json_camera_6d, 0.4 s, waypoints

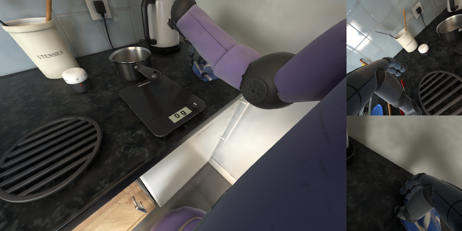R 99 -228 517, -4 57 82, 87 -39 31, 30, tips 17 19 105, 26 64 106, 7 64 106. L -280 -26 110, 0 67 74, 64 57 -51, 83, tips 17 11 104, 26 -92 107, 7 -92 107. Head -40 48. Camera 248, 0 -67 -74
{"right": {"position": [0.099, -0.228, 0.517], "rotation": [-0.492, -0.728, 0.478, 0.870, -0.386, 0.307], "gripper": 0.030, "thumb": [0.017, 0.019, 0.105], "index": [0.026, 0.064, 0.106], "middle": [0.007, 0.064, 0.106]}, "left": {"position": [-0.280, -0.026, 0.110], "rotation": [0.767, -0.476, 0.431, 0.642, 0.570, -0.513], "gripper": 0.083, "thumb": [0.017, 0.011, 0.104], "index": [0.026, -0.092, 0.107], "middle": [0.007, -0.092, 0.107]}, "head": [-0.697, 0.836]}

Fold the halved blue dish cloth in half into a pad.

{"right": {"position": [0.100, -0.227, 0.519], "rotation": [-0.494, -0.726, 0.478, 0.869, -0.397, 0.295], "gripper": 0.053, "thumb": [0.017, 0.007, 0.106], "index": [0.026, 0.074, 0.106], "middle": [0.007, 0.074, 0.106]}, "left": {"position": [-0.280, -0.026, 0.111], "rotation": [0.767, -0.476, 0.431, 0.642, 0.570, -0.513], "gripper": 0.083, "thumb": [0.017, 0.011, 0.104], "index": [0.026, -0.092, 0.107], "middle": [0.007, -0.092, 0.107]}, "head": [-0.696, 0.837]}
